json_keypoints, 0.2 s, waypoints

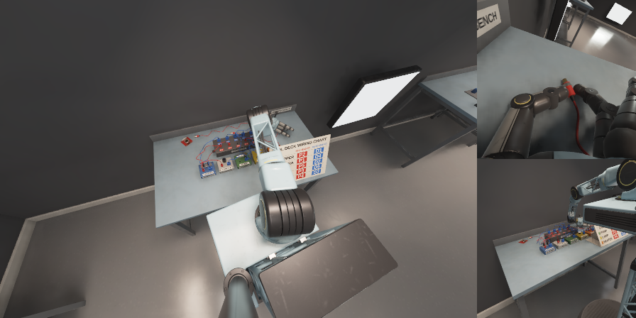R 756 -583 858, -18 -87 -46, -96 5 27, 11, tips 0 9 163, 30 126 155, 0 43 179, -30 125 157. Camera 3 176 1893, 49 -21 -85, -40 -92 0
{"arm": {"points": [777.0, -477.9, 912.9, 770.6, -583.5, 854.2, 741.2, -581.8, 862.3], "thumb": [0.0, 9.5, 163.0], "index": [30.3, 126.0, 155.5], "middle": [0.0, 43.3, 179.1], "ring": [-30.3, 125.2, 156.5]}}

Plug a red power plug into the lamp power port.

{"arm": {"points": [777.0, -479.0, 911.9, 765.3, -584.0, 854.2, 746.1, -582.9, 859.6], "thumb": [0.0, 2.6, 168.5], "index": [30.3, 126.1, 155.4], "middle": [0.0, 27.7, 178.9], "ring": [-30.3, 126.6, 155.2]}}
